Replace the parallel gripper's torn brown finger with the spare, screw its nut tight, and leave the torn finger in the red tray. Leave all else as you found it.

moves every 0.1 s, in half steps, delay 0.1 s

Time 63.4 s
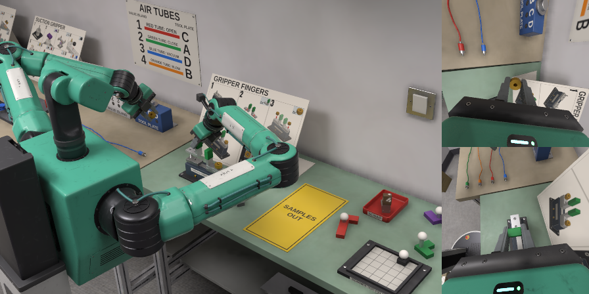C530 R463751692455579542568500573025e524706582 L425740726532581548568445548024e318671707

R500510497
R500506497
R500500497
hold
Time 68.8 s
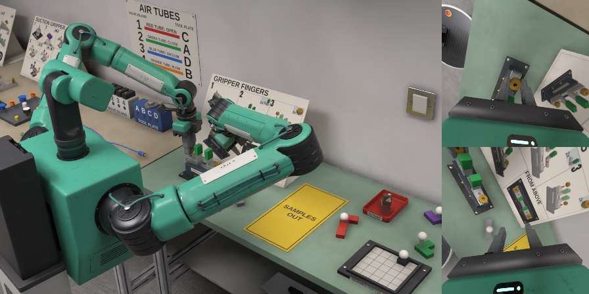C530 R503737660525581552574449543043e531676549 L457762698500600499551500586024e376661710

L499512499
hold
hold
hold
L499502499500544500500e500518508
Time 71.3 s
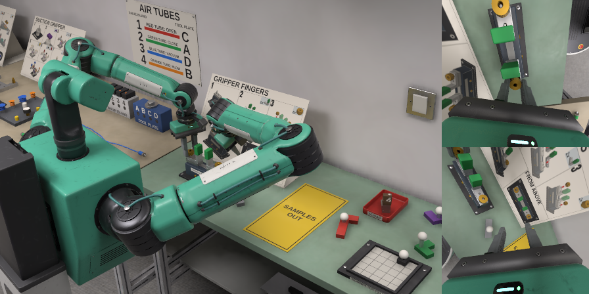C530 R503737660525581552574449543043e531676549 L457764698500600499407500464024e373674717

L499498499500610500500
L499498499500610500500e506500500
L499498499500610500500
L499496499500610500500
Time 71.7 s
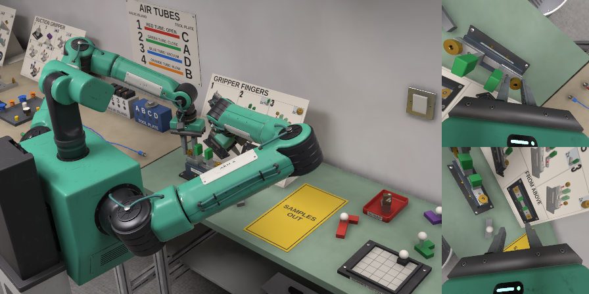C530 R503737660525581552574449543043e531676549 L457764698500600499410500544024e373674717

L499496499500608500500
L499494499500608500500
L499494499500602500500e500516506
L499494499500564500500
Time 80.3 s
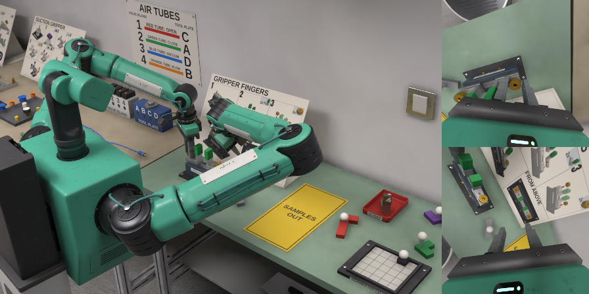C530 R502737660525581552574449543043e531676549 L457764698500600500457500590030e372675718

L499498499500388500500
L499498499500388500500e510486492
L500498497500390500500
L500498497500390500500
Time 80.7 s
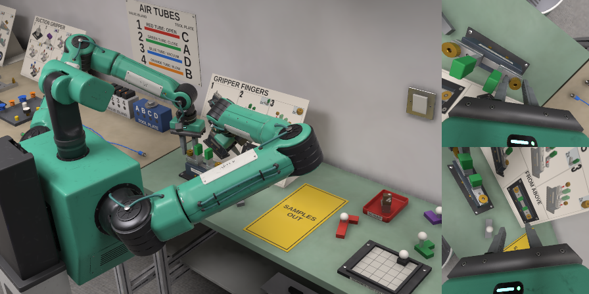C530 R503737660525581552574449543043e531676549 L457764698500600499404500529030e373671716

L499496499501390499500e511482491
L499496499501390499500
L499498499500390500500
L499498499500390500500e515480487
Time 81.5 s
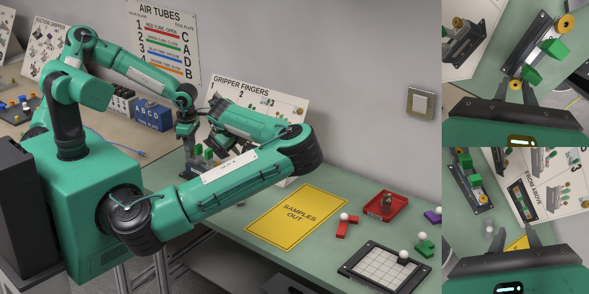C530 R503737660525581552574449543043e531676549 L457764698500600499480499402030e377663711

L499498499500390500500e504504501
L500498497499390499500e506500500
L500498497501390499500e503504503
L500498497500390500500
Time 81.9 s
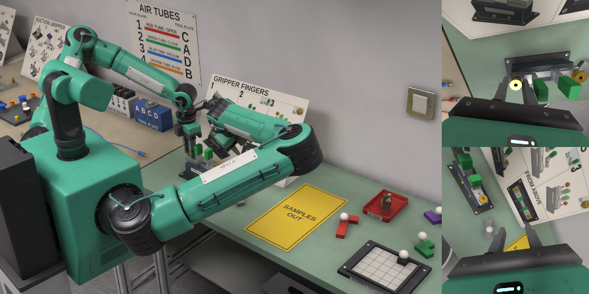C530 R503737660525581552574449543043e531676549 L457764698500600499558499419030e376663711

L499498499500388500500e503508503
L499496499500388500500e501506501
L497500497500390500500e503506503
L500498497500390500500e506502500
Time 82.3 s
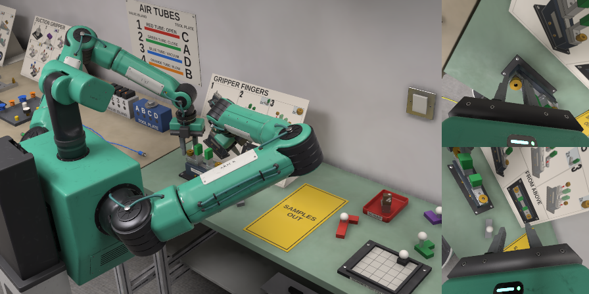C530 R503737660525581552574449543043e531676549 L457764698500600499599500488030e376663711

L500498497500390500500e507500498
L500498500500390500500e504506501
L499498499500390500500e507498498
L499498499500396500500
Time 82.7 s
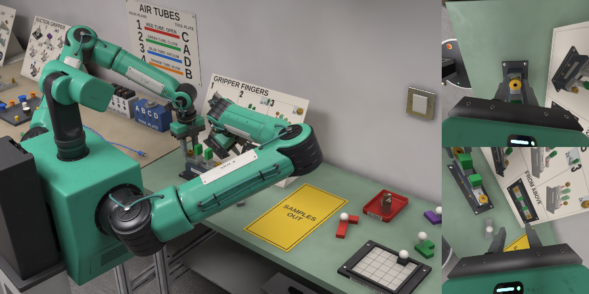C530 R503737660525581552574449543043e531676549 L457764698500600499576500565030e376663711

L500496497501434499500e511488491
hold
hold
L499498499500500500470
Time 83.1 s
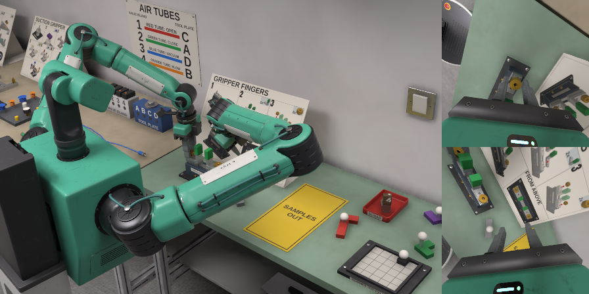C530 R503737660525581552574449543043e531676549 L457764698501600500545500589030e377661710

hold
hold
hold
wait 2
L499498499500546500500
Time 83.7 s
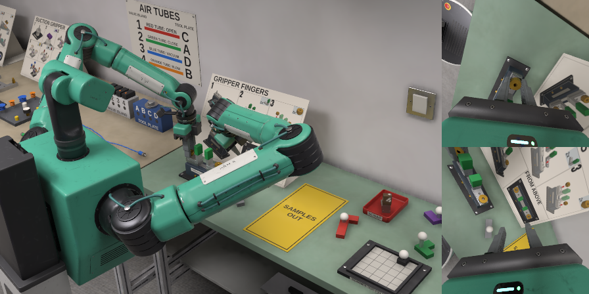C530 R503737660525581552574449543043e531676549 L457764698501600500545500589024e377661710

L499498499500594500500
L499498499500610500500e494532519
L499498499501610501500
L499498499501610501500e496532516
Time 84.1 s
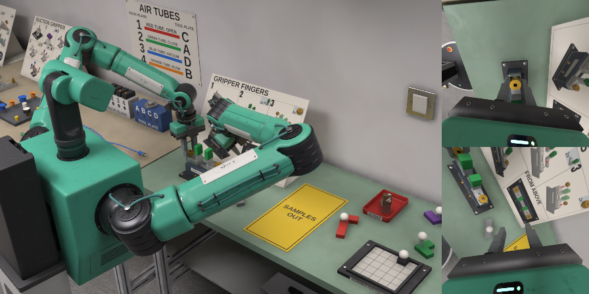C530 R503737660525581552574449543043e531676549 L457764698501600499590500544024e375664712

L498498496501610501500
L498500496500612500500
L498500496500612500500e498526511
L497500497501610501500
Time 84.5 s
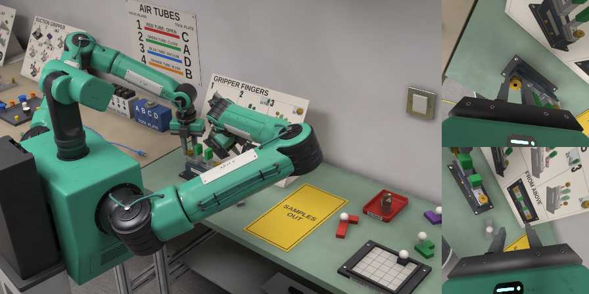C530 R503737660525581552574449543043e531676549 L457764698501600500593499463024e374669715

L497500497501610501500e499526510
L497500497501612501500
L497500497500612503500
L497500497501610501500e510498498
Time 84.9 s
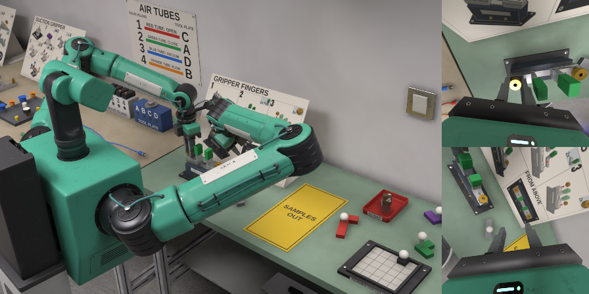C530 R503737660525581552574449543043e531676549 L457764698501600499536499407024e372674717

L497500497501610501500
L497500497501610501500
L497500497501610501500e506502500
L497500497501612501500e508496497
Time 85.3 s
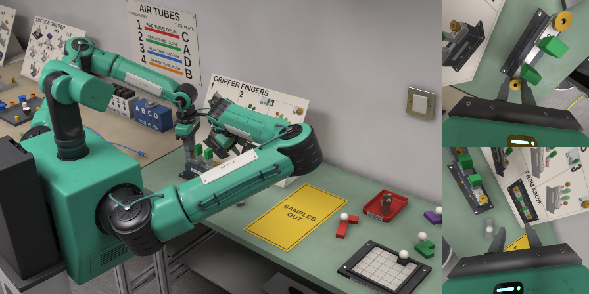C530 R503737660525581552574449543043e531676549 L457764698500600499456500410024e372674717

L497500497501612501500
L497500497500610500500
L497500497500610500500e507498498
L497500497500610500500
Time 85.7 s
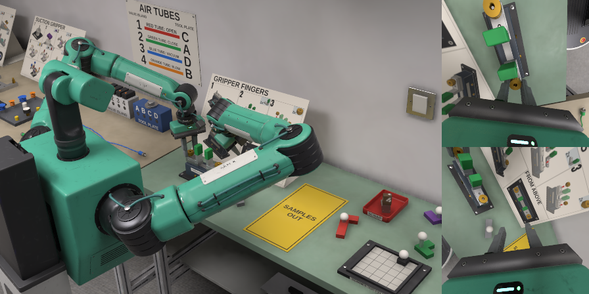C530 R503737660525581552574449543043e531676549 L457764698500600500404500472024e372674717

L499500499500610500500
L499500499501612501500
L499500499501612501500e508494497
L499500499501610501500
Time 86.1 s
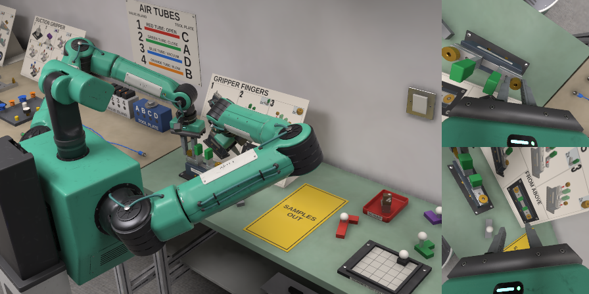C530 R502737660525581552574449543043e531676549 L457764698500600500415500552024e372675717

L499500499501610501500
L499500499501612501500
L499500499501604501510e502522507
L499500499501564501506
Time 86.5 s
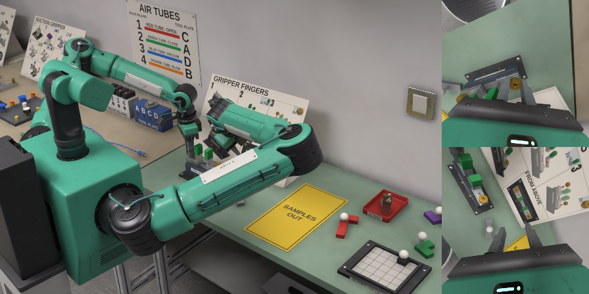C530 R503737660525581552574449543043e531676549 L457764698500600500481501598024e372675718

L499500499500522500500
L500496497500504500500
L500496497500492500500
L500498497501454499500
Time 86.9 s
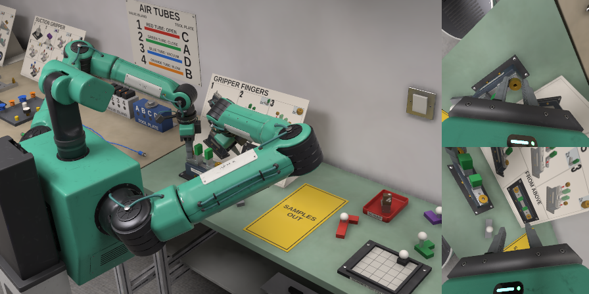C530 R503737660525581552574449543043e531676549 L457765698500600499499501600030e372677718

L499498499501412499500
L499498499500394500500e512484492
L499498499500390500500
L500498497500390500500e511488494
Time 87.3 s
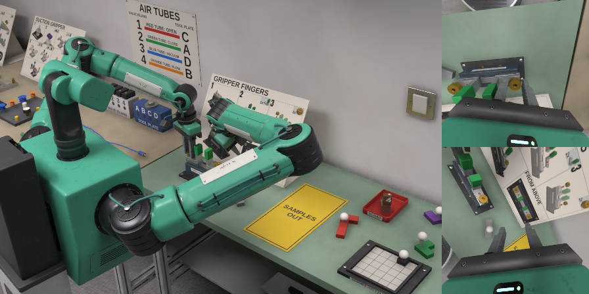C530 R503737660525581552574449543043e531676549 L457765698500600500440500580030e372674717

L498498496500390500500
L499496499500388500500
L499496499500388500500e511482491
L500498497500390500500
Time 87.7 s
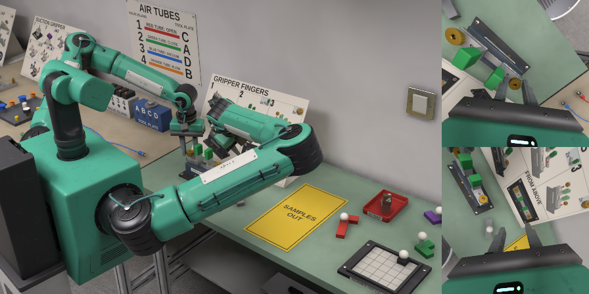C530 R503737660525581552574449543043e531676549 L457764698500600500400500509030e374669715

L499498499501390499500
L499498499501390499500e511482488
L499498499500390500500
L500498497499390499500e511486491
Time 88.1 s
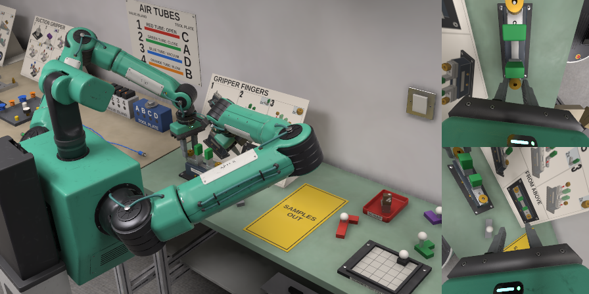C530 R502737660525581552574449543043e531676549 L457765698499600500433499426030e376664712

L500496497501390499500e503500500
L499498499501390499500
L499500499500388500500e503508503
L500498497500388500500e503506503
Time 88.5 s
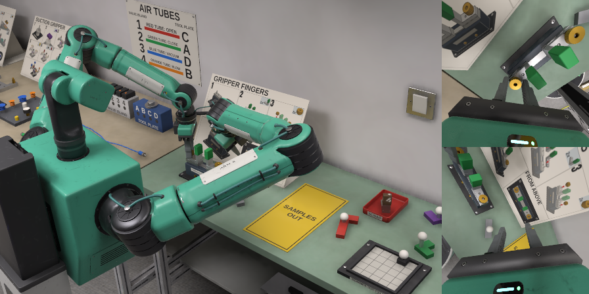C530 R502737660525581552574449543043e531676549 L457764698500600500499500400030e377662711

L499500499500390500500e502506504
L500496500501390499500e504502501
L499498499501390499500e503500500
L500498497500390500500e503506503
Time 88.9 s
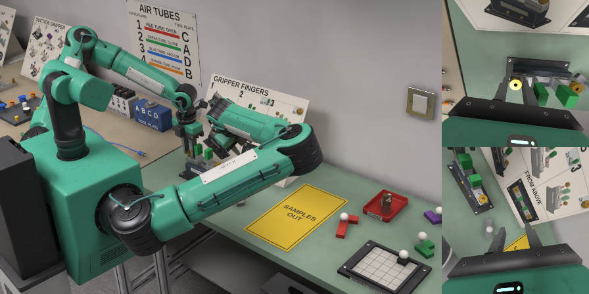C530 R503737660525581552574449543043e531676549 L457764698500600500573500432030e376663712

L500498497499390499500
L499498499500390500500e503506503
L499496499500388500500e503506503
L499500499500388500500e503506503
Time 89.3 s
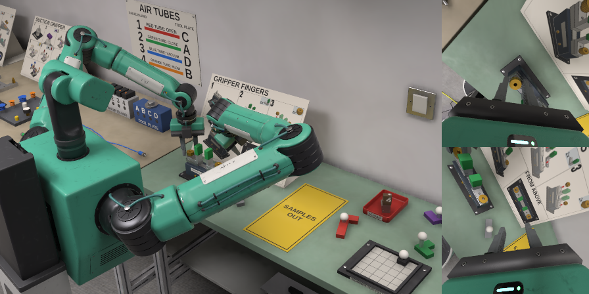C530 R503737660525581552574449543043e531676549 L457764698500600499600500508030e376663712

L500498497500390500500e506502500
L500498497500390500500e507494495
L499498499500396500500
L499498499500436500500
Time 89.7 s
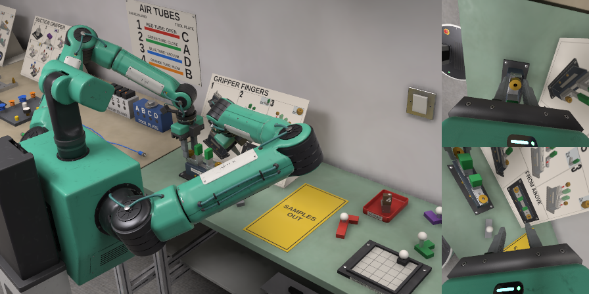C530 R503737660525581552574449543043e531676549 L457764698500600500562500578030e377663711

L500498497500478500500
L499498499
L499498499500500500470
hold
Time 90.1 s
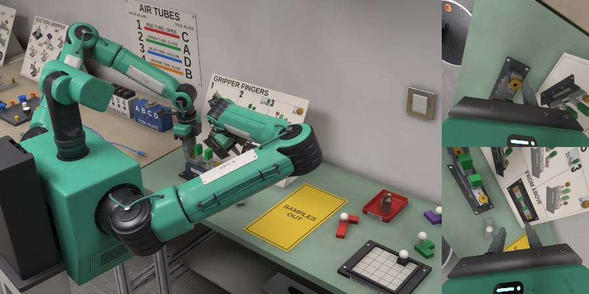C530 R503737660525581552574449543043e531676549 L457765698500600499546500589028e378660710

L499498499
hold
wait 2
L499498499500546500500e498518511
L499498499500592500500
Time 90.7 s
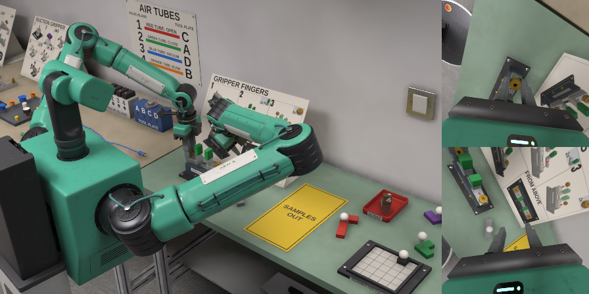C530 R503737660525581552574449543043e531676549 L457765698500600499550500587024e378660710

L499498499500608500500e492532517
L499498499500610500500
L497498497500610500500e494530516
L498498496500610500500
